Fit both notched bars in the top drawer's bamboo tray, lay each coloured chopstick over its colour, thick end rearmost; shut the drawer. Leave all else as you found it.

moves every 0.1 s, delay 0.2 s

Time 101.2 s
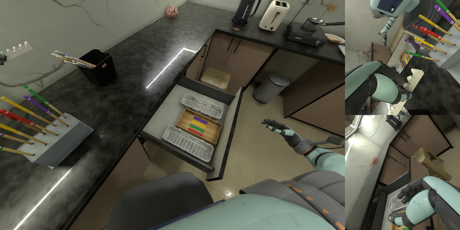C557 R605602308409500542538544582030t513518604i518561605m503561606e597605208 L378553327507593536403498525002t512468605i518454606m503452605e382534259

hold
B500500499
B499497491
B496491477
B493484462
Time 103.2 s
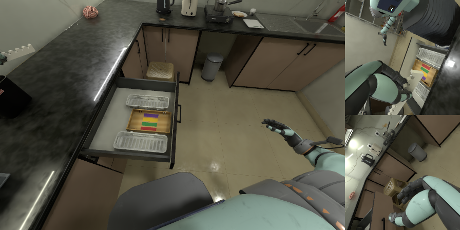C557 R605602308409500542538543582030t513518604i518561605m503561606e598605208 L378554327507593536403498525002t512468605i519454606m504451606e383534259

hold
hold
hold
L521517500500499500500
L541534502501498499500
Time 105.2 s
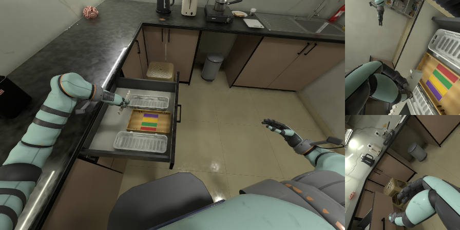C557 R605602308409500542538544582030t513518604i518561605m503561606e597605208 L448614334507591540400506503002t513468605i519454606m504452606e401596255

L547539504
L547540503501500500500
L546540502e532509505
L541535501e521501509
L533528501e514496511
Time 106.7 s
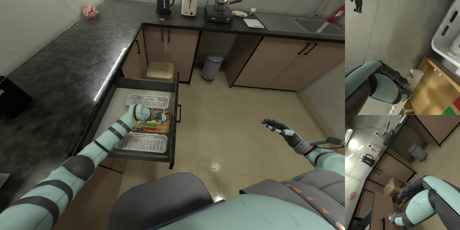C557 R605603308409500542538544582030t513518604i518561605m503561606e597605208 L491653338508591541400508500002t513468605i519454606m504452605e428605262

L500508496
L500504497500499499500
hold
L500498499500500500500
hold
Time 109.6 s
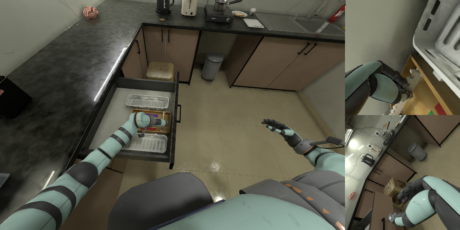C557 R605603308409500542538544582030t513518604i518561605m503561606e596605208 L491662337509589545401510499002t513468605i519454606m504452605e431609257

L499504499
hold
hold
Lt503488496i498509497m500503499
Lt501496499i499503499m500501500
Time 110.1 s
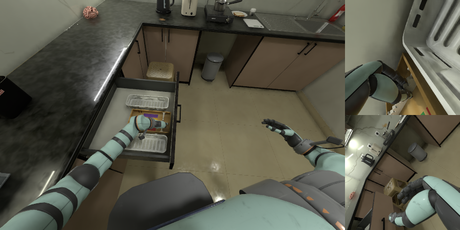C557 R605603308409500542538544582030t513518604i518561605m503561606e597605208 L491666336509588548401510499002t513468605i518454606m504452605e432611256

L500499500t500501500i500499500m500499500
Lt500501500
Lt500501500i501498500m500498500
Lt500502500i501497500m500497500
Lt500506500i500492500m500494500
Lt500508499i500488499m500492499
Li500488499m500496500
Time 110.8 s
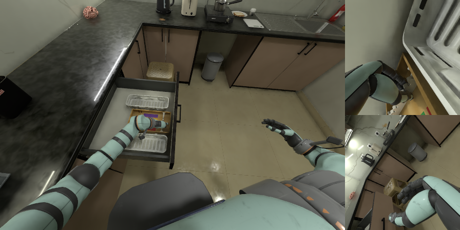C557 R605603308409500542538544582030t513518604i518561605m503561606e597605208 L491666337509588548401510499007t513470605i519453606m504449606e432610256

Li499494499
Lt500501500i499500500
Li499503501
L499495499
L499484499
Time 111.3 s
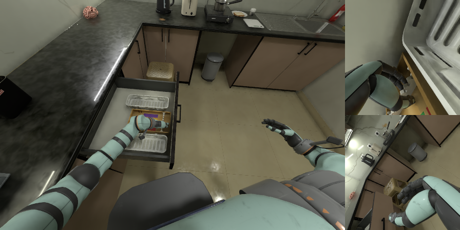C557 R605602308409500542538544582030t513518604i518561605m503561606e597605208 L491666337509588548401510499023t513478604i518442605m504444606e432610256

L497471499e482494503
L484458496500501500500e466489503
L469450493500502500500e456486500
L460449492500502501500
L457451492500502501500
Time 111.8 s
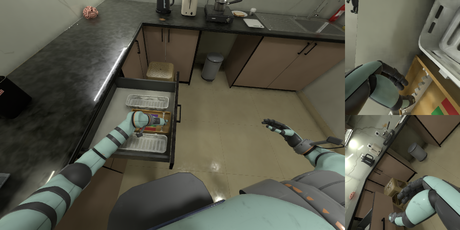C557 R605603308409500542538544582030t513518604i518561605m503561606e596605208 L488654336508587548400510499021t513478605i518444606m504444606e423608257

L456452492499503500500
L455453492499504501500
L454454494499504501500
L453455494499503501500
L451456495500504501500
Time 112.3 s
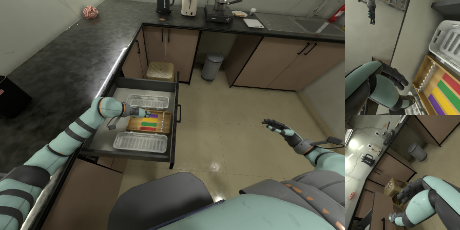C557 R605602308409500542538544582030t513518604i518561605m503561606e597605208 L462625331509588547400507505021t513478605i518444606m504444606e396594253

L449456495499504501500
L450456496499504501500
L451457497499505502500
L449459497499505502500
L447461497500505502500
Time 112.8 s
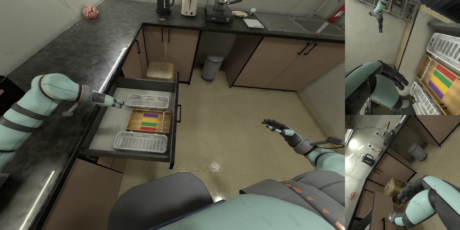C557 R605602308409500542538543582030t513518604i518561605m503561606e597605208 L439604329510588546401506511021t513478605i518444606m504444606e384580250

L447461498500505502500
L448460499499505502500
L448460498499505502500
L447460497499506503500
L447460496500506503500
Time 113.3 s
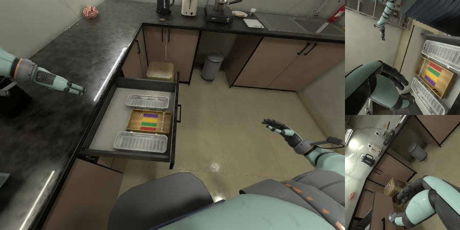C557 R605602308409500542538543582030t513518604i518561605m503561606e597605208 L407581328511589544402502521021t513478605i518444606m504444606e375557248

L449461495500505502500
L455464494500504502500
L463468494500503502500
L473476495500502502500
L483484497500502502500
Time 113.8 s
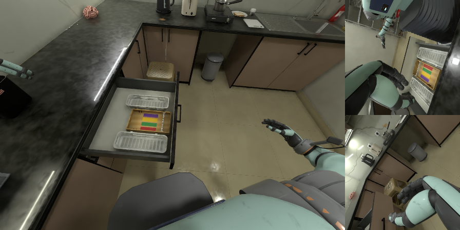C557 R605602308409500542538543582030t513518604i518561605m503561606e597605208 L381561325513590542405499531021t513478605i518444606m504444606e377538252

L492491498
hold
hold
hold
hold
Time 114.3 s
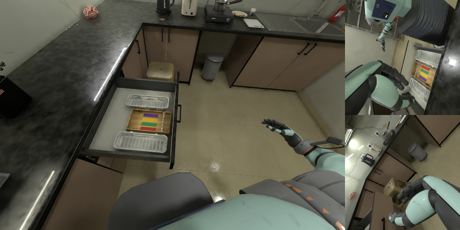C557 R605602308409500542538543582030t513518604i518561605m503561606e597605208 L374556325512590542406497533021t513478605i518444606m504444606e380533255

hold
L501499499
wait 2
B500501501
B501506510
B502514526
B503524542
B503531554
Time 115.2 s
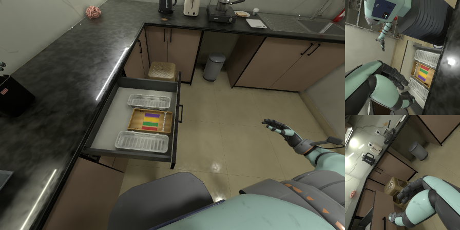C557 R604603308409500542538544582030t513518604i518561605m503561606e595605208 L374555325511590542406497533021t513478605i518444606m504444606e378533255

B504534560
B504533558
B503529551
B502521538
L506496498 B502511520
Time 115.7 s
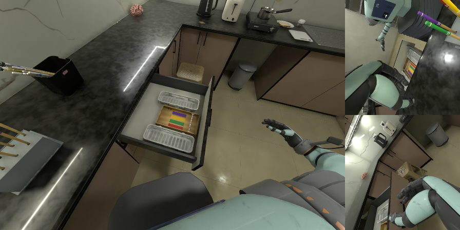C557 R606602308409501542538543582030t513518604i518561605m503561606e600605206 L375557325512590542406498533021t513478605i518444606m504444606e384533257

hold
hold
hold
hold
hold
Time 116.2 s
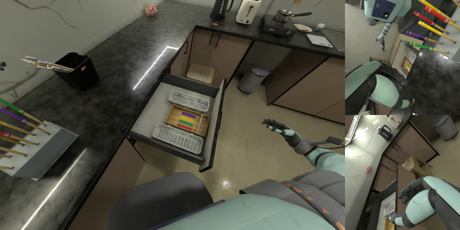C557 R605603308409500542538544582030t513518604i518561605m503561606e597605208 L375556325512590542406497533021t513478605i518444606m504444606e379533255

hold
hold
hold
L493516486500500499500t500502500i500498500m500498500
L483533472501500498500
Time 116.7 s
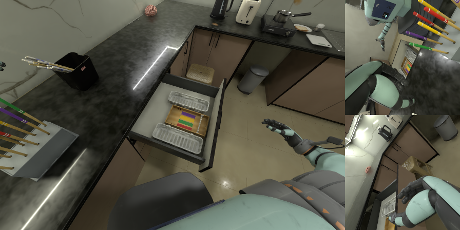C557 R605602308409500542538543582030t513518604i518561605m503561606e597605208 L375556324512590542406497533021t513478605i518444606m504444606e379533255

L478540467501501496500
L479541467501502495500
L483541469501502495500
L487540470500502496500
L491542470499501500500
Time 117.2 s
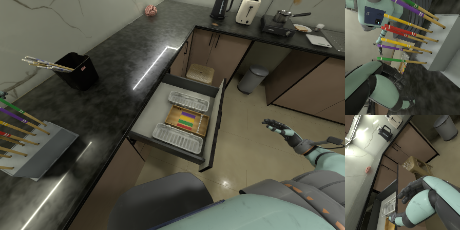C557 R605602308409500542538543582030t513518604i518561605m503561606e597605208 L365578309519588543406503535025t512479605i518442606m504442606e371545239

L493543471499501503500
L493537474499501503500
L493529478499500502500
L495521483
L497513489
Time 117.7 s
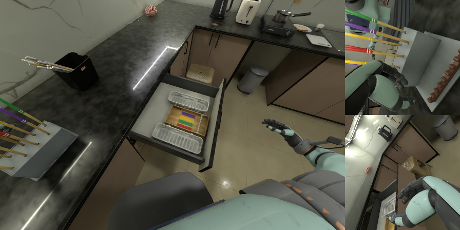C557 R605602308409500542538543582030t513518604i518561605m503561606e597605208 L360598295518589542407502536025t512480605i518442606m504442606e368551228

L499505494
L500500498
hold
hold
L500512499i500501500m500501500
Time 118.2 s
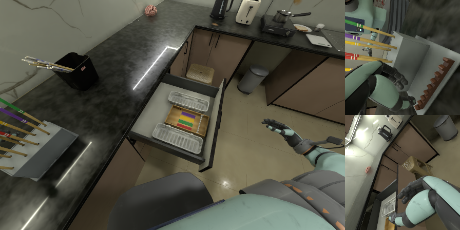C557 R605602309409500542538543582030t513518604i518561605m503561606e597605208 L358604291518589541407502536025t512480605i518442606m504442606e367552224

L499525499
L499527499
L500523499499500501500
L501517498
L502511499
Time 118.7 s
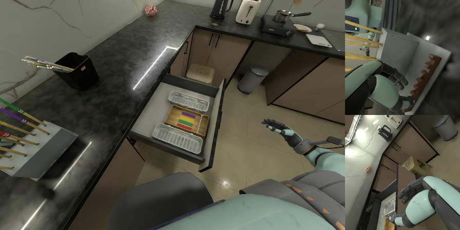C557 R605602309409500542538543582030t513518604i518561605m503561606e597605208 L358614291518589541407502536024t512479605i518443606m504443606e368557226

L501504499
hold
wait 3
Lt500497500i500504500m500503500
Lt500494500i500506500m500506500
Li500506500
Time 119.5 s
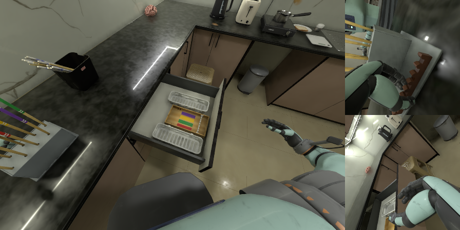C557 R605602309409500542538543582030t513518604i518561605m503561606e597605208 L358618291517590540407502536024t512479605i518443606m504443606e368560227

Lt500495500i500506500m500506500
Lt500495500i500506500m500506500
Lt500495500i500507500m500506500
Lt500495500i500507500m500506500
Lt500496499i500504499m500502499
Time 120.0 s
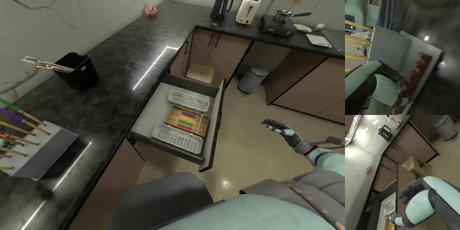C557 R605602309409500542538543582030t513518604i518561605m503561606e597605208 L358618291517590540407502536008t513472605i518452606m504451606e368560227

Lt501490497i500506497m500502498
Lt502485494i499508496m500503497
Lt502483494i499507496
L501495500
L501490500t502485495
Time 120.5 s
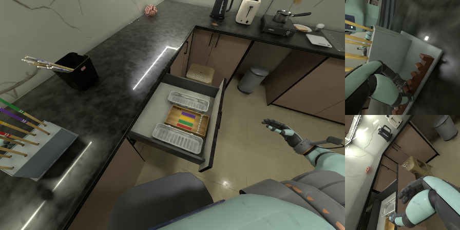C557 R605602309409500542538543582030t513518604i518561605m503561606e597605208 L358618291517590540407502536006t512473605i518455606m504454605e368560227

L500484500i500509496m500504498
L500480500
L501486499
L501495499
L500498499
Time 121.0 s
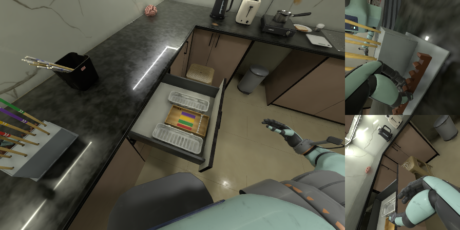C557 R605602308409500542538543582030t513518604i518561605m503561606e597605208 L358613292517590540407501536005t512471604i518453606m504452605e368557226

hold
L501498500
L502494502
L503488506
L505478514
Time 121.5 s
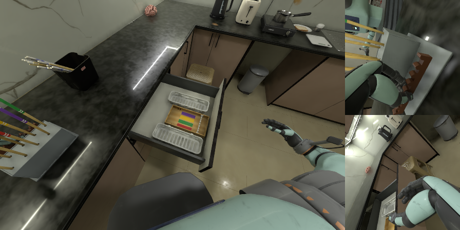C557 R605602309409500542538543582030t513518604i518561605m503561606e597605208 L358612292517590540407502536005t512471604i518454606m504452605e368556226

L508469521
L510463524500500501500
L510460525
L511457524499500501500
L513456524499500502500
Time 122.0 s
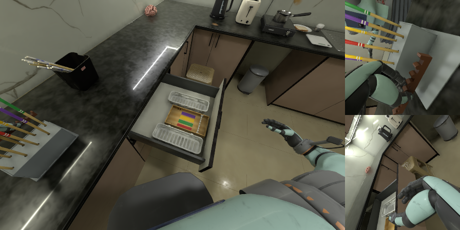C557 R605602308409500542538543582030t513518604i518561605m503561606e597605208 L361597302516590540407501536005t512471604i518454606m504452605e369551234

L516456523499499503500
L519457522498499503500
L523460520498500503500
L526462518498500504500t503486495
L523466515
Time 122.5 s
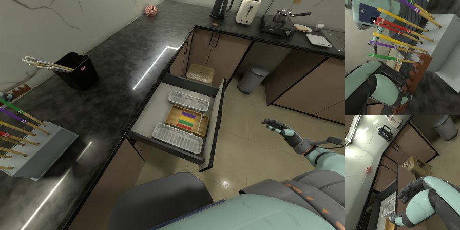C557 R605602308409500542538543582030t513518604i518561605m503561606e597605208 L368576314512592538406498535005t512471604i518454606m504452605e373542244

L519472513500500501500
L514479510
L509485506500500500500
L504491502
hold
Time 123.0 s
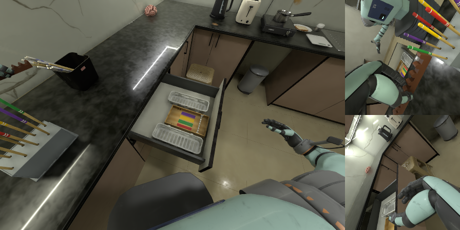C557 R605602308409500542538544582030t513518604i518561605m503561606e597605208 L379560323509593536407495536005t513471604i518453606m504452605e378535252

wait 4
L500499499
hold
hold
B500500499
B499496492
B498490477
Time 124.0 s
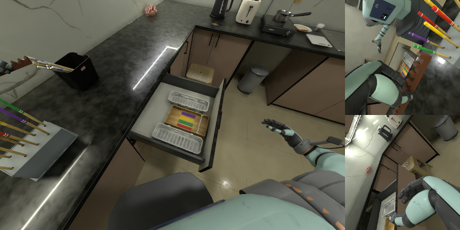C557 R605602308409500542538543582030t513518604i518561605m503561606e597605208 L380558323509593536407495535005t513471604i518453606m504452605e379534254

B496483462
B494477449
L505496499500500501500 B493472439
L503497498 B492470434
B492470433
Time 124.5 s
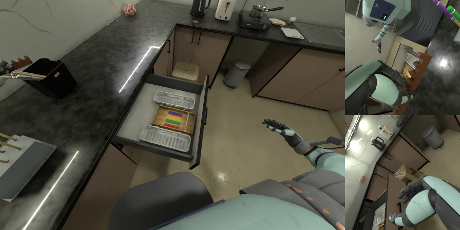C557 R606602308409500542538544582030t513518604i518561605m503561606e598605208 L381558323509593536407495535005t513471604i518453606m504452605e379533253

Li498510495 B493472436
B493475443
B494479454
B497486468
B499493484
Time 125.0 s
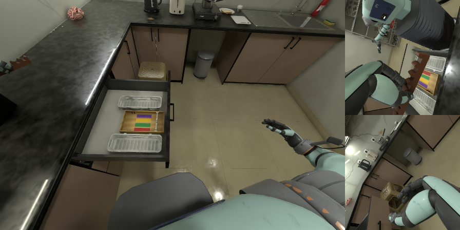C557 R605603308409500542538544582030t513518604i518561605m503561606e595605209 L380558323508593535407495535005t513471604i516453605m504453605e376533251

Lt502487495i501510496m500503499
hold
hold
hold
hold
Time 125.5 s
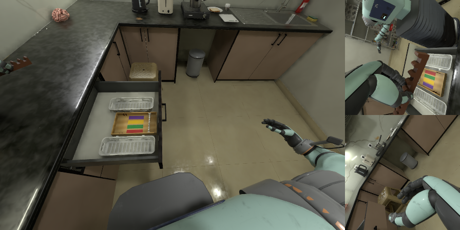C557 R605602308409500542538543582030t513518604i518561605m503561606e597605208 L380558323508593536407495535005t513470604i518453605m503453605e379534253

hold
hold
hold
L513521500501498500500
L528543502502495501500
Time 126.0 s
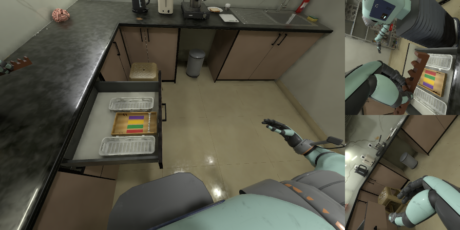C557 R605602308409500542538543582030t513518604i518561605m503561606e597605208 L380558323508593536407495535005t513470604i518453605m503453605e379534253

L531550504502494501500
L531550506503493501500
L532552507503492501500
L533553507503491501500
L532552508504490500500
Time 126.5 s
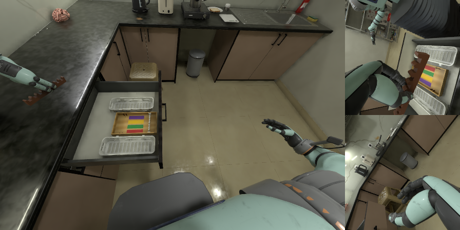C557 R605602308409500542538543582030t513518604i518561605m503561606e597605208 L395582326502592539404491526005t513470604i518453605m503453605e374549248

L531552508504490498500
L530553508504490497500
L528554509504490496500t500487496i498510496e515543499
L528554508503492494500
L527554508502493494500
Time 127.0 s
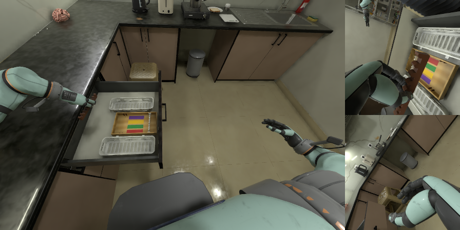C557 R605602308409500542538543582030t513518604i518561605m503561606e597605208 L411612332496590544401492507005t513470604i518453605m503453605e377570246

L525554509502494495500
L523554509502495495500
L520548507502496496500
L516540505
L510530503501499499500
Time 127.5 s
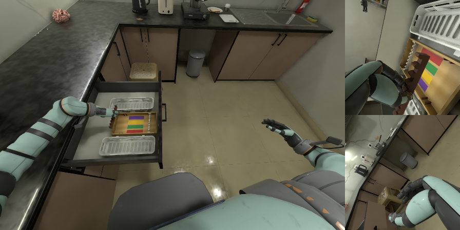C557 R605603308409500542538544582030t513518604i518561605m503561606e597605208 L426645338501588547400504495005t512470604i516453605m503453605e392593249

L506520502
L503510500
hold
hold
hold
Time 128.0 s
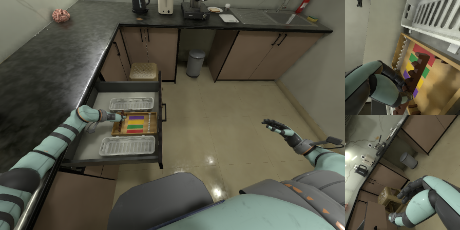C557 R605603308409500542538544582030t513518604i518561605m503561606e597605208 L429655339501588547400505494005t512470604i516453605m503453605e397597251

hold
L499498500
hold
L500498500
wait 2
L499500499499500501500
L499502498497501502500
L500504498496501502500
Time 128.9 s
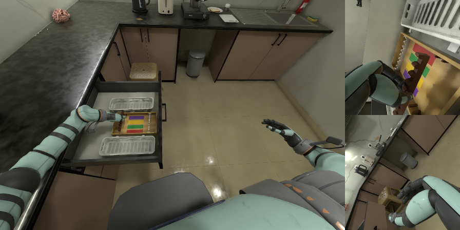C557 R605603309409500542538544582030t513518604i518561605m503561606e597605208 L429655340501588547400505494005t512470604i516453605m503453605e398597251

L500503498496501502500
L500500499498501501500
L500499499
hold
hold
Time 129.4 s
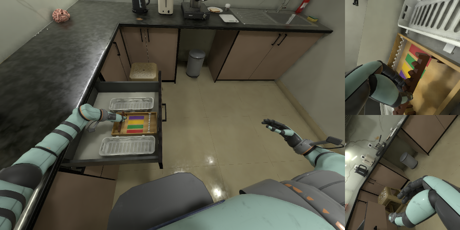C557 R605603308409500542538544582030t513518604i518561605m503561606e597605208 L429657339499591542400501496005t512470604i516453605m503453605e398596254

hold
L500501499
L500504499
L499505499
L499505499
L500503500
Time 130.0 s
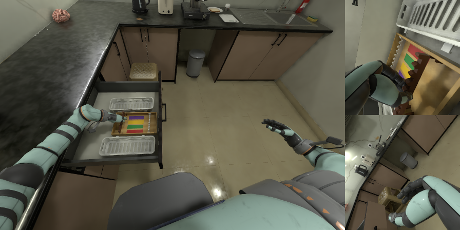C557 R605603308409500542538544582030t513518604i518561605m503561606e597605208 L428659339500591542400501496005t512470604i516453605m503453605e399597254

L499501501
L499501500502500501500
L500503499504500501500
L500504498504500500500t501487495i501509497
L499503498504500500500
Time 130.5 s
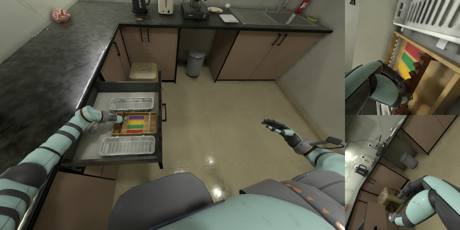C557 R605603309409500542538544582030t513518604i518561605m503561606e597605208 L428661339499589545400501496005t512470604i516453605m503452605e400598254

hold
hold
L500495498
L500489498
L500484499
